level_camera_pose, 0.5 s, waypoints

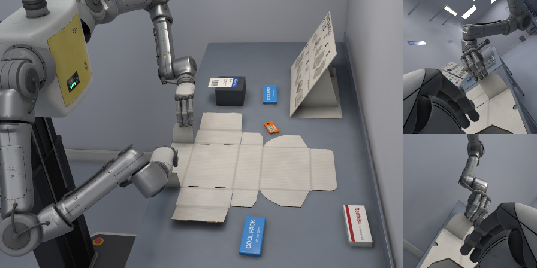R -183 906 1159, 8 86 50, 14 -51 85, 21, tips 15 32 134, 25 69 135, 6 69 135, -11 69 131. L -137 905 1421, 1 86 -51, -1 51 86, 21, tips 15 -32 135, 25 -68 135, 6 -69 136, -11 -69 131. Base. Camera 988, -5 56 83, 100 8 0
R454726540508586550514449585021t500500500i500500500m500500500r500500500 L466726605501586449499551586021t500500500i500500500m500500500r500500500 B500500500

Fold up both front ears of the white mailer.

R457734557508586550514449585020t500502500 L463734588501586448499552585019t500498499
